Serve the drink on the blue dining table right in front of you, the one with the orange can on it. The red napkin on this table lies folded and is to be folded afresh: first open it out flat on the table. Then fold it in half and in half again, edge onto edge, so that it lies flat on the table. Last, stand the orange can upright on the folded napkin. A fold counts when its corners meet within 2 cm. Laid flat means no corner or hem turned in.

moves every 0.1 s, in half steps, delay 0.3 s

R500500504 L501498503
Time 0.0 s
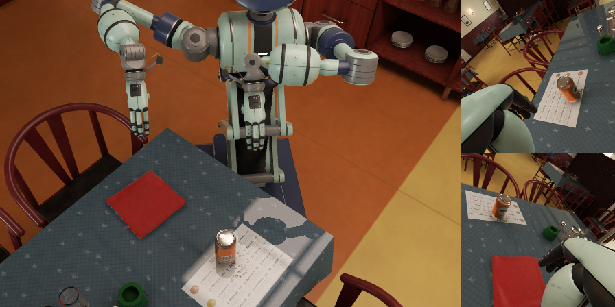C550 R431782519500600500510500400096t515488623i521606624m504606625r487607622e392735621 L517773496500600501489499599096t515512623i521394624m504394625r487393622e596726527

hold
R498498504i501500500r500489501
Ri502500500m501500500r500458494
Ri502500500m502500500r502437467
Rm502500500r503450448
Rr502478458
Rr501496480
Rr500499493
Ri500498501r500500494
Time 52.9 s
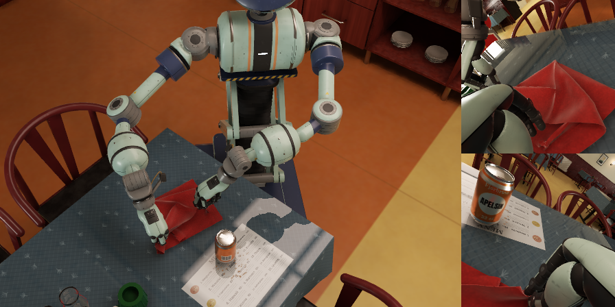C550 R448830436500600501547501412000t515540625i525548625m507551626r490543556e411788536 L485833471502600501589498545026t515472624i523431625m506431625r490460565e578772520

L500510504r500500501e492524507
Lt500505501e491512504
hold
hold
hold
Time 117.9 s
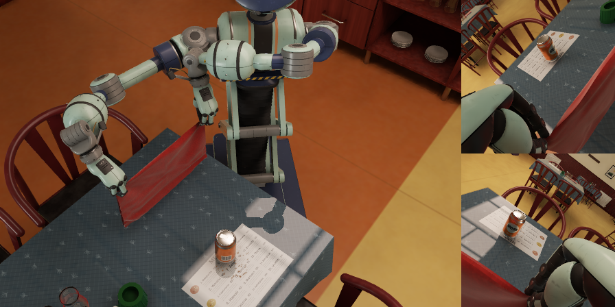C550 R419788453500600501578500437000t516539625i524548625m508550626r490543556e400768543 L479789525490598517448481583000t516457622i524446625m506447624r490457555e550726533

hold
hold
hold
R499498502t502527488i496489495m497488493 L502500505t501484493i498509496m500507496
Rt503529487i495488494m497487492 Lt502482492i498511496m500508496
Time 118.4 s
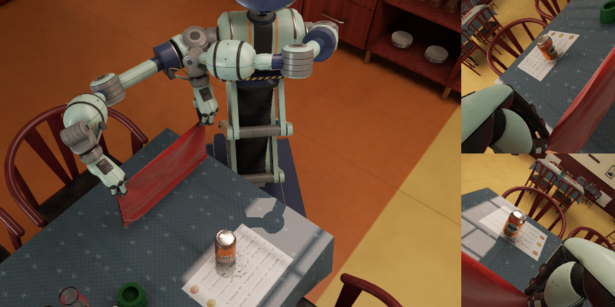C550 R419788453500600501578500437000t516539625i524548625m508550626r490543556e400768543 L479789525490598517448481583000t516457622i524446625m506447624r490457555e550726533

R499498502t502530487m496486493 L502498505
Ri493489495 Lt502481492i497511496m499508496
Lt501481491m499508496
Ri495486494 Li497512495m499508496
Lt502481491m499509496
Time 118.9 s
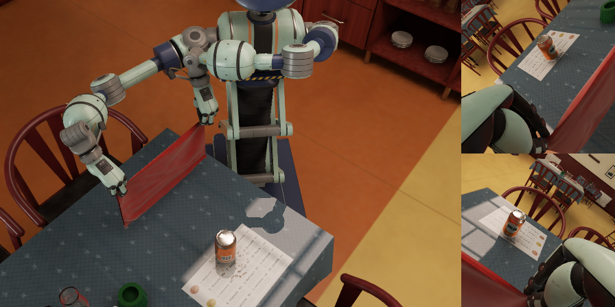C550 R419788452500600501578500437000t516539625i524549625m508550626r490543556e400768542 L479789525490598517448480583000t517457623i524446625m506448623r490457555e551726533

Li497512495
Rt502531486
Ri494489495
hold
hold
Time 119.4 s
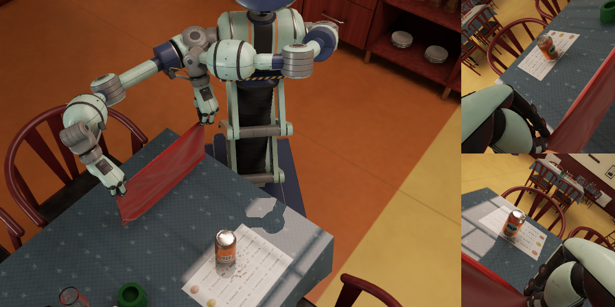C550 R419788452500600501578500437000t516538626i526546624m508549626r490543556e400768542 L479789525490598517448481583000t517456623i524445625m505451623r490457555e551726533

Li497513495
hold
hold
Lt502480491
hold
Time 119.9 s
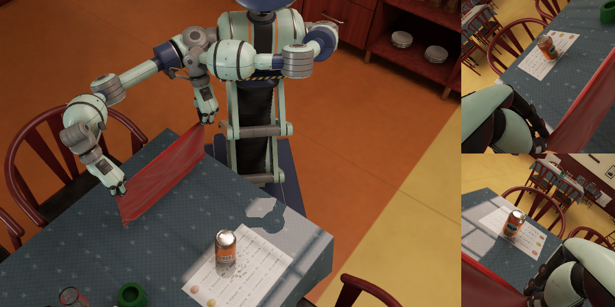C550 R419788452500600501578500437000t516538626i526546624m508549626r490543556e400768542 L479789525490598517448480583000t516456622i523445625m505451623r490457555e551726533

hold
hold
Li497515494
hold
hold
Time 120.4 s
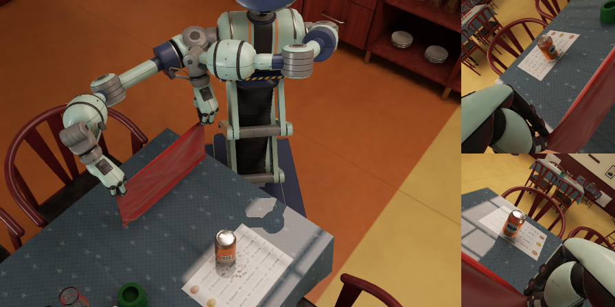C550 R419788452500600501578500437000t516538626i526546624m508549626r490543556e400768542 L479789525490598517448481583000t517455622i523444626m505451623r490457555e550726533

hold
Lm500507496
R501500503503500504500 L503500504502498501500
R505502498510498515500 L506500501506496506500
R511502492517498523500 L509500496511496508500
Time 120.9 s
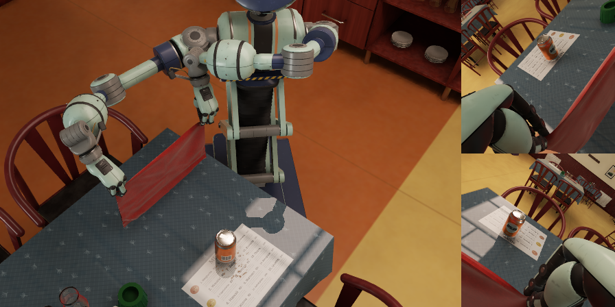C550 R419788452500600501578500437000t516538626i526546624m508549626r490543556e400768542 L479789525490598517448481583000t517455622i524444626m505451623r490457555e551726533

R516502488521500528500 L515502492515494510500
R520508484522500530500 L522510489517492511500
R530520478522500530500 L531522481518490512500
R539532474518500526500 L538534473517488511500
R542540473511500517500 L540540472511488508500
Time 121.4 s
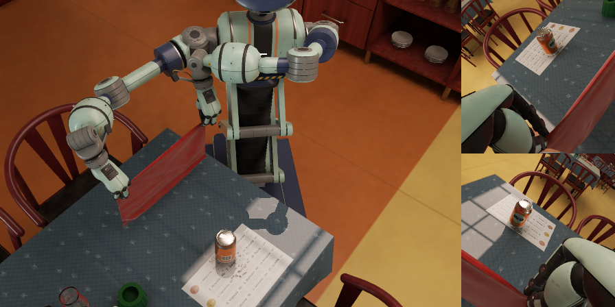C550 R420789450483598514576522439000t516538626i526547624m508549626r490543556e409764532 L481790524483595525446470579000t517454622i524444626m504453622r490457555e558730529

R540544476506500510500 L540542472504488505500
R537544479 L537544474502488501500
R537544479498500499500 L537546474500488500500
R538546477495500493500 L538544473498490499500e536552483
R538546477492502489500 L538544473499492497500e535554485
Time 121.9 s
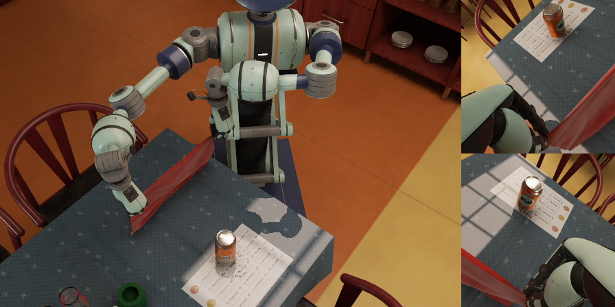C550 R430799443467590527570543443000t516539625i526547625m508549626r490543556e422764521 L491799516472591532441457569000t517454622i524444626m504453622r490457555e571738523

R535544478491502488500 L538544473499492497500e536554488
R534542480488502489500 L535544473498492499500e535560490
R536542481488504489500 L537544474498494499500e532556492
R538542480489504487500 L537544474498494499500
R538542480489504487500 L536544472496494498500
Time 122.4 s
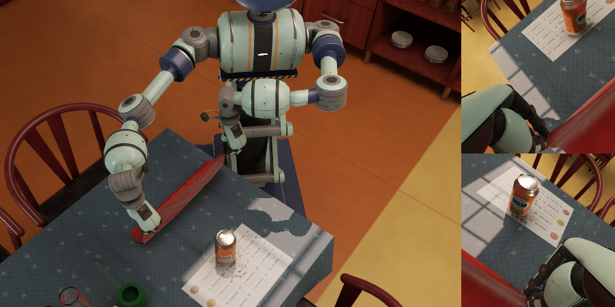C550 R439811435474594522573534440000t516539626i526547624m508549626r490543556e428770518 L501812508470591529435458563000t517454622i524444626m504453622r490457555e580750519

R536542481489504487500 L535544473496496495500
R535544482487504486500 L535544473496496495500
R535542482487504486500 L533542473494498494500
R535542485487504486500 L533544473495498493500
R534544487487504486500 L532544474494498494500
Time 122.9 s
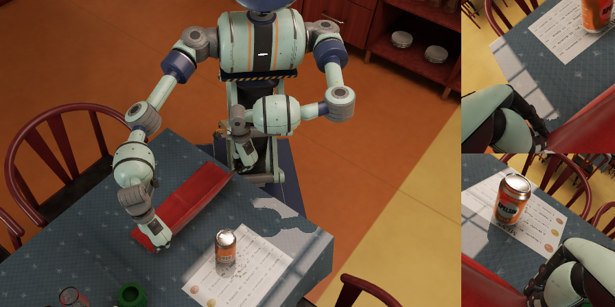C550 R450823427485598513573520435000t516539626i526547624m508549626r490543556e433777517 L511825501471592526431461561000t517454622i524444626m504453622r490457555e587758519

R534546487487504486500 L530546475494498494500
R528540490488504489500 L526542478494500494500e502518501
R518522501492502493500 L516524488e502514501
Le500508500
Re526490485
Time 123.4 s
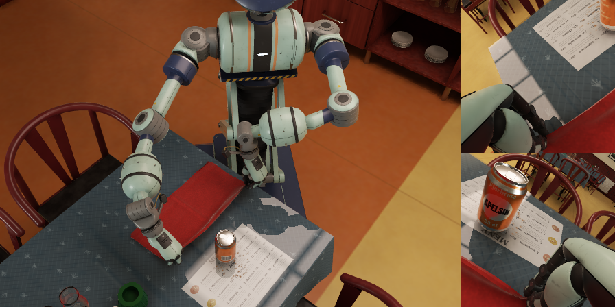C550 R460838419499600502573502431000t516539626i526546624m508549626r490543556e439785516 L520839492476595521428468562000t517454622i524444626m504453622r490457555e590763519

L498496504
hold
hold
hold
hold
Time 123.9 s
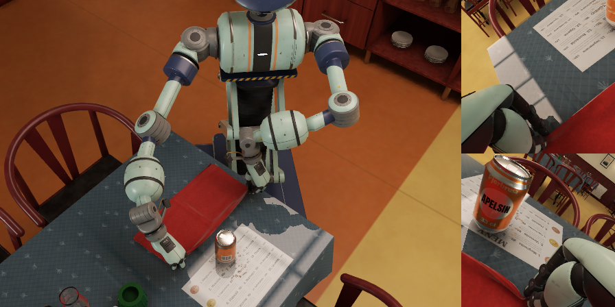C550 R460838419500600500573500431000t516539626i526546624m508549626r490543556e438785516 L521839492476595520428469562000t517454622i524444626m504453622r490457555e590762519

R500492509
L499496502
hold
hold
hold
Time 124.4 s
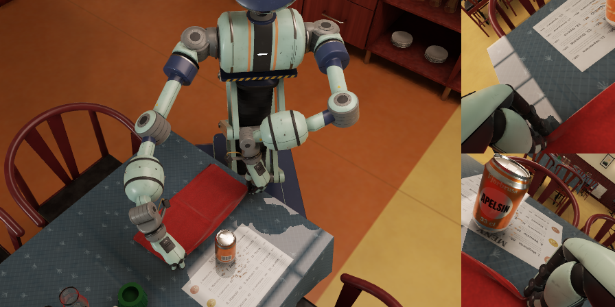C550 R460838419500600500573500431000t516539626i526546624m508549626r490543556e438784516 L521839492476595520428469562000t517454622i524444626m504453622r490457555e590762519

hold
hold
R503496511t502530487i494490495 L501498503i497514494m501504498
R504494509t501519492i496497498m498495495r500499503 L502496501t500492496i499507496m501497500r500501503
R505494507t499500497i498510501m499509498r500499506 L503494499t499509501i500496499m502486503r500502507
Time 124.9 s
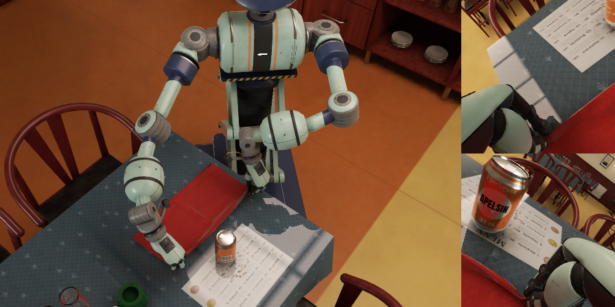C550 R460838419500600500573500431000t516539626i526546624m508549626r490543556e438784516 L521839491476595520428469562000t517454622i524444626m504453622r490457555e590762519

R507492508t499488499i499519501m499518500r500499507 L505494498t498519502i500489499m501480503r500501507
R509492509t499485500i500518501m499518501r500499506 L507492499t498522503i499488500m501481503r500501506
R507490508i499514500m499512501r500499505 L505490498t499514501m500490501r500501505
R504482509t500495500i499505500m499504500 L505486498i500497500m500497500
R501476510500502500500 L503480499t500501500m500501500
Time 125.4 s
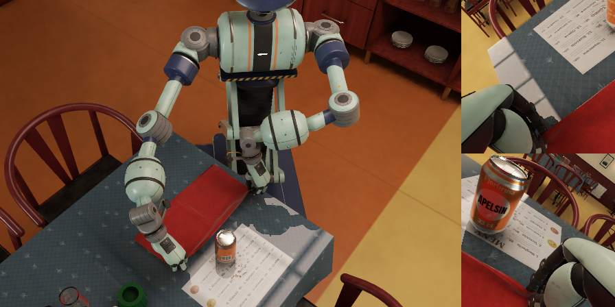C550 R461837418500600500573500431018t515530624i524563626m507565625r490541563e440784515 L522838491476595520428469562020t515469624i524435625m506434625r490459563e591762519

R497472514500512500500m500499500 L496476498497510496500i500501500
R495472522498522499500 L489476494494520494500
R489474528498526499500 L485474494492526493500t500499500
R488474530500530500500 L481474492492530493500
R491476534500534500500 L482478488492532493500
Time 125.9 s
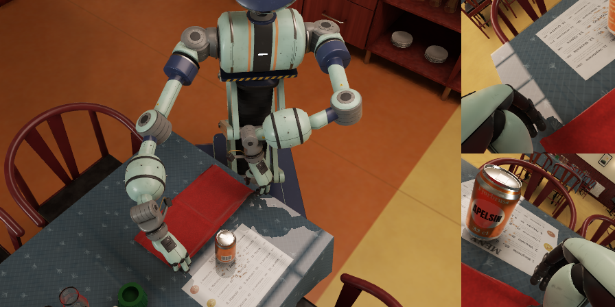C550 R462833418500600500568500427028t515525624i523568626m506568625r490541566e434784518 L522834489479596520431471566028t515475624i524432625m506432625r490460566e591759519

R493484537500534500500 L483486486492534493500
R492494544501534498500 L478492486493534496500
R490498547501534498500 L476494482492534498500
R490498552500534500500 L477496479491536500500
R492498557500532500500 L476496478493536501500
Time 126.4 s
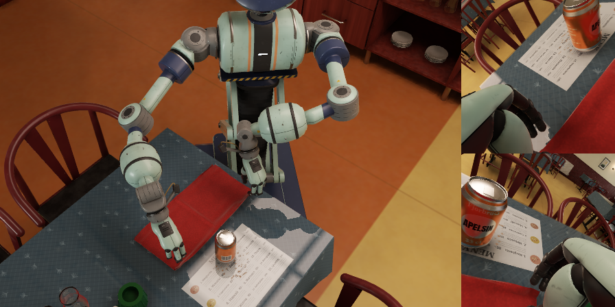C550 R459828426499600499544500410028t515525624i523568626m506568625r490541566e419786528 L518829485490598518452480585027t515474624i523432625m506432625r490460566e587755519

R490498560501532498500 L474496477494534499500e487504500
R489500562501534498500 L473496474494534499500e487508500
R490500565503534499500e482500520 L471496473493534501500e487510500
R491500566502532501500e484498516 L471498473493534501500e489520499
R491496563500532500500 L472496471493534501500e489530499
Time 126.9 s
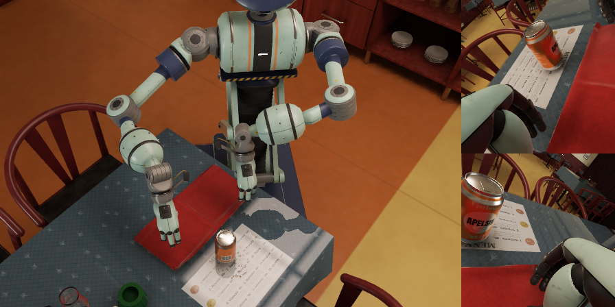C550 R456828440500600499514499401028t515525624i523568626m506568625r490541566e408787539 L511828478497599514483486597027t515474624i523432625m506432625r490460566e585754519

R491500563503532499500 L473500474493534501500e492544498
R492500561503534499500e505506498 L473498474493536501500e491550500
R493498558500534500500e502504505 L473498474494536499500e489550499
R494502556500532500500 L475502475493534501500e486550501
R498504554500530500500 L475504475495534502500e486548504
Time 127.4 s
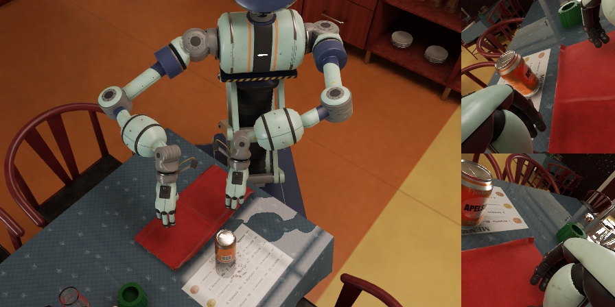C550 R454828459500600499479499402028t515525624i523568626m506568625r490541566e401785547 L503828469501600508519492598027t515474624i523432625m506432625r490460566e583760519

R504512552501530498500 L475510475495534502500e483552507
R507518549501532498500 L475516475496536503500e477550508
R510524549501532498500 L475524475496536503500e466544509
R514530549503530499500 L476528478496536503500e459540509
R512524541500524500500 L478520481495530504500e461526508
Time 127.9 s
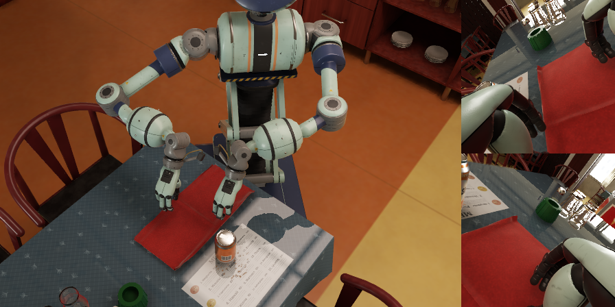C550 R454831473501600498451499413028t515525624i523568626m506568625r490541566e400787550 L495830460502600503550496587027t515474624i523432625m506432625r490460566e580771519

R506514522500514500500 L489512492496516503500e471520507
R502502508 Le482512504
R501498503
hold
hold
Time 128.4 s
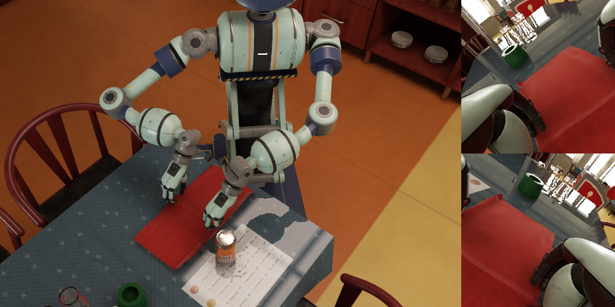C550 R456836480502600498437499423028t515525624i523568626m506568625r490541566e402791549 L491835455500600501567499574027t515474624i523432625m506432625r490460566e575776521

hold
R499500502
hold
R499500502
hold
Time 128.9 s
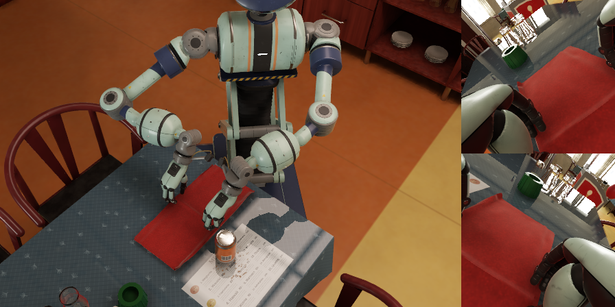C550 R456836480502600498437500423028t515525624i523568626m506568625r490541566e402791549 L491835456500600500567500574027t515474624i523432625m506432625r490460566e575776520

hold
R500502500t500499500i500501500m500501500 L501504503t500501500i500499500m500498500
R499506497502500501500t500498500i500502500m500502500 L502508501500502500500t500502500i500498500
R500508496 L500512500500504500500m500498500
R501506494t500499500 L500512500
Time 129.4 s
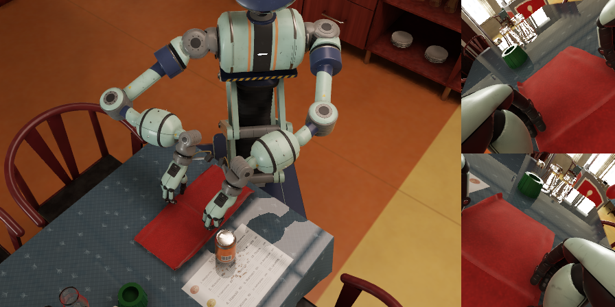C550 R456836480501600498437500423028t515525624i523568626m506568625r490541566e402791549 L491835455500600500567500574027t515474624i523432625m506432625r490460566e575776521

R500506496500498500500m500501500 L500510500500502500500
R500504496 L501508498500504500500
R501502498502500501500 L501504503
hold
hold
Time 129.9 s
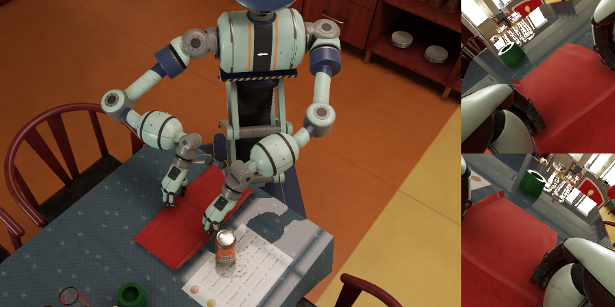C550 R456838478501600500437500422031t515523624i523570626m506570625r490541566e403792548 L491839454500600501569499573031t515476624i523430625m506430625r490460566e573778521

L502498505
R498500504
R499502502 L502500505
R499504502 L502504505
R501506503 L502506505
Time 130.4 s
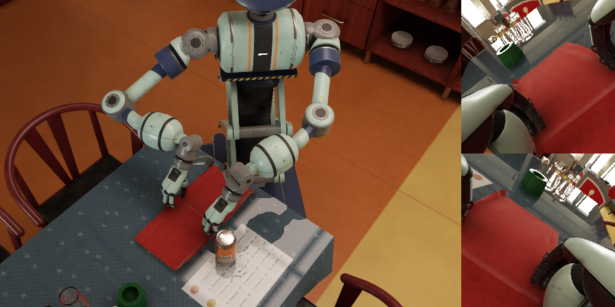C550 R456839478500600500437501422031t515523624i523570626m506570625r490541566e404793548 L491840454500600501569499572031t515476624i523430625m506430625r490460566e572778521

R500508504 L502504505
Ri501501500 L502504505
L502506505
hold
hold
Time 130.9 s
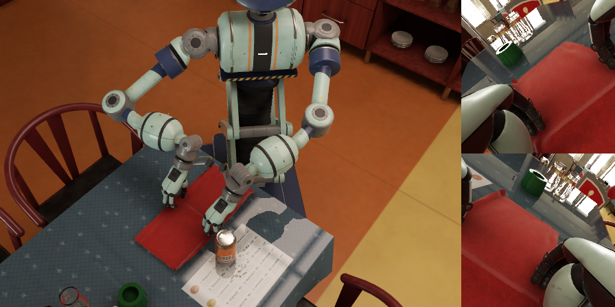C550 R456839478500600499437500422031t515523624i523570625m506570625r490541566e404793548 L491841454500600500569500572031t515476624i523430625m506430625r490460566e572779522

Lt501500500
Li501499501
Lm500499501
hold
Rm499501501
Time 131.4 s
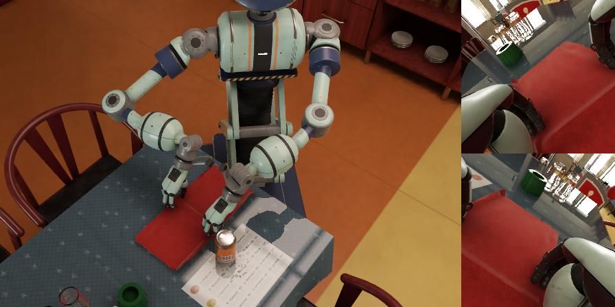C550 R456839478500600499437500422031t515524624i524570625m507570625r490541566e404793548 L491841454500600500569500572031t515476624i523430625m506430625r490460566e572779522

R499508502501500498500t500499500i500502500 Lt500501500i500498500
R499508502500500500500m499502501 L502506505498500499500m500498500
Li500497500
R500506504 L502506505500500500500
Rt501499501 Lt500501501
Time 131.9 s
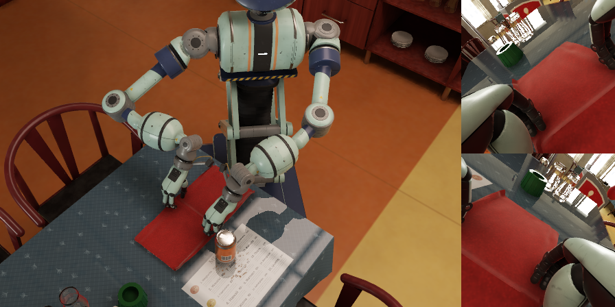C550 R456839478500600499437499422032t515523624i524570625m506570625r490541566e404793548 L491841454500600500569500572031t515477624i524431625m506430625r490460566e573779522

R498508504500500500500
Lt501501501i501499500
Rm501502501 Lm500501500
R499508502i500499500 Lm500501500
Rt500498500m501502501 Li500501500
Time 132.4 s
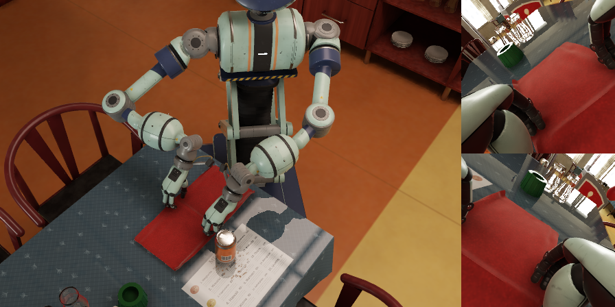C550 R456839478500600498437499422032t515523625i524571625m506571625r490541566e404793548 L491841454499600499569501572033t515476624i524428625m506429625r490460566e573779522

Lt501502500i499501500
L502498505t501503500
R499508502503500499500 L502488505
L501484503
L498488499500500500500t500499500
